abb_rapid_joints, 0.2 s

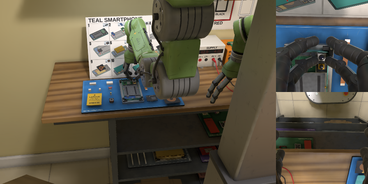R joints -37 -68 78 108 105 164 52, 237 -81 139, 0 0 -100, 0 100 0, 126, tips 18 -74 147, 18 74 147, -18 74 147, -18 -74 147. L joints 3 0 55 48 38 -112 122, 589 217 48, 18 -1 -98, -4 -100 0, 10, tips 18 13 147, 18 -12 146, -18 -13 147, -18 13 146. Torso joints 716. Camera -478 405 691, 81 -16 -56, -18 -98 2
T_ROB_R: MoveAbsJ [-36.8,-67.6,77.6,108.2,105.3,164.4,52.1], vmax, fine, tool0;
T_ROB_R: g_MoveTo 126.1;
T_ROB_R: Set_thumb [18.4,-73.8,146.7];
T_ROB_R: Set_index [18.4,73.7,146.7];
T_ROB_R: Set_middle [-18.4,73.6,146.7];
T_ROB_R: Set_ring [-18.4,-73.7,146.7];
T_ROB_L: MoveAbsJ [2.6,-0.2,54.7,47.9,37.5,-112.3,121.6], vmax, fine, tool0;
T_ROB_L: g_MoveTo 9.8;
T_ROB_L: Set_thumb [18.4,13.3,146.7];
T_ROB_L: Set_index [18.4,-12.5,146.4];
T_ROB_L: Set_middle [-18.4,-13.3,146.6];
T_ROB_L: Set_ring [-18.4,13.1,146.3];
Set_torso [715.6];

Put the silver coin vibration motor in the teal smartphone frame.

T_ROB_L: MoveAbsJ [2.6,-0.2,54.9,47.9,37.6,-112.5,121.8], vmax, fine, tool0;
T_ROB_L: g_MoveTo 11.0;
T_ROB_L: Set_thumb [18.4,13.8,146.8];
T_ROB_L: Set_index [18.4,-13.4,146.5];
T_ROB_L: Set_middle [-18.4,-13.7,146.9];
T_ROB_L: Set_ring [-18.4,13.1,146.6];
